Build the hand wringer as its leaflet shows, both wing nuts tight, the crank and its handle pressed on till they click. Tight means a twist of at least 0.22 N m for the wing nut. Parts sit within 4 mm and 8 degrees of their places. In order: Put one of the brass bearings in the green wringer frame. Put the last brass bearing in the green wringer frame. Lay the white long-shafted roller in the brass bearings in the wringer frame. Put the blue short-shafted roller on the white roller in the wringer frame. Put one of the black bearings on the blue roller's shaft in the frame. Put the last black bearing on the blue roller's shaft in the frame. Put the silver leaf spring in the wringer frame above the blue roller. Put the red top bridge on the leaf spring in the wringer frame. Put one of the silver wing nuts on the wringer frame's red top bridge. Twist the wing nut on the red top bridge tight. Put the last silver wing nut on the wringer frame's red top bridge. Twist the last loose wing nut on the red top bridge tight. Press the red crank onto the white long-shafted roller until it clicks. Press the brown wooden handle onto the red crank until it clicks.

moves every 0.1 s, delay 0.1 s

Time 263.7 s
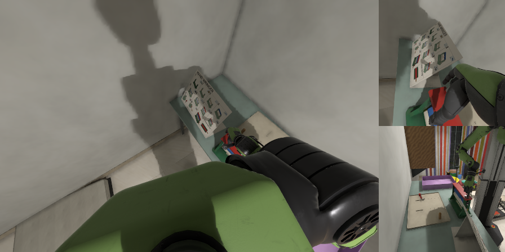C564 R558670317495600499509502600055t515499625i515594625m506544574r490540566e601604234

hold
R500500499499500499500
hold
R500500500500500500500
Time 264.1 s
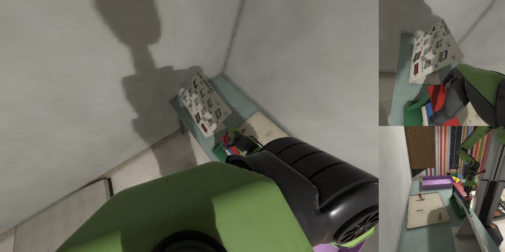C564 R559671316500600496506504600055t515499625i515594625m506544574r490540566e600605234

R504500501
R511500503500500498500
R515500502
R515500498500499498500
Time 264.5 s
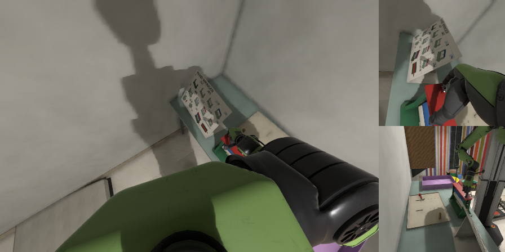C564 R562671317502600497506503600055t515499625i516594625m506544574r490540566e602603236

R514500493499499499500
R511500488498499500500i498500500
R506499485498498501500
R500499484498498502500
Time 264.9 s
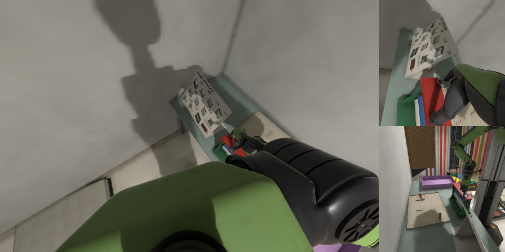C564 R567671313502600495504505600057t515499625i516597625m506544574r490540566e609596237

R493500486498499502500i498495501
R488500489499499502500i499494501
R485500495501499502500
R483500501501500502500i502493502
